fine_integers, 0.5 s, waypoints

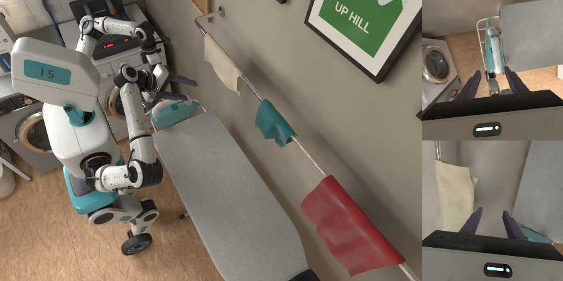R 467 -150 1300, 79 0 -62, -62 0 -79, 60. L 427 138 1119, 0 -10 -99, 0 -99 10, 69. Camera 195 -838 2069, 26 49 -83, 88 -47 0
46686,-14998,130018,-16808,16763,-8179,6011,42698,13807,111868,30399,2,12,6936

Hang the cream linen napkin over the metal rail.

done
